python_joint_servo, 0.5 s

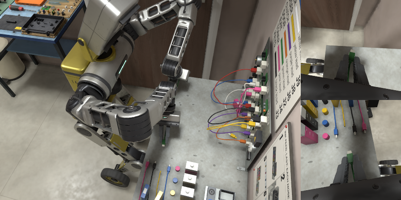R joints 121 19 -123 123 -78 92 -6, 333 -174 50, 8 -56 -82, -99 -14 0, 13. L joints 119 19 -119 126 -76 95 0, 311 167 53, 6 57 -82, 99 -11 0, 12. Torso joints 330. Base. Camera 491 -594 939, -25 53 -81, 94 32 -8
right.servo_j([2.111, 0.331, -2.144, 2.148, -1.365, 1.605, -0.105])
right.gripper.move(0.013)
left.servo_j([2.072, 0.331, -2.071, 2.191, -1.334, 1.659, -0.001])
left.gripper.move(0.012)
torso.move(0.330)
base.move(0.000, 0.000, 0.000)

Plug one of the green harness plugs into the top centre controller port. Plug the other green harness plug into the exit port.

right.servo_j([2.214, 0.308, -2.018, 2.053, -1.510, 1.587, -0.701])
right.gripper.move(0.000)
left.servo_j([2.245, 0.534, -1.966, 2.201, -1.507, 1.703, -0.710])
left.gripper.move(0.000)
